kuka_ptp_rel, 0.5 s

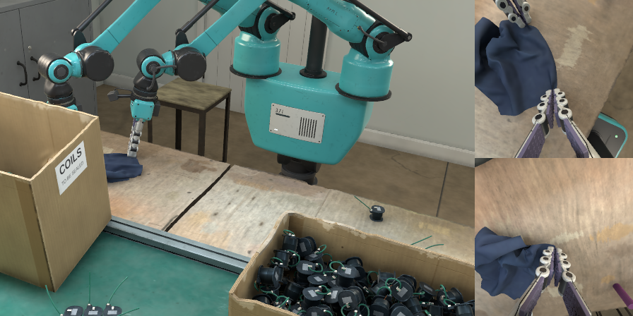R joints 26 64 128 0 95 4, 623 -464 779, -8 4 -100, -49 -87 0, 1. L joints -48 62 132 1 78 -5, 502 -351 780, 13 -17 -98, -80 -61 0, 2. Torso joints 138. Camera 1668 433 1480, -83 -33 -45, -40 91 6

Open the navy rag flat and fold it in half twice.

R: PTP_REL {A1 -0.28, A2 -5.87, A3 -1.54, A4 0.05, A5 -0.46, A6 3.15}
R: GRIP(0.0)
L: PTP_REL {A1 0.42, A2 -5.64, A3 -2.15, A4 -0.01, A5 0.33, A6 -2.48}
L: GRIP(0.0)
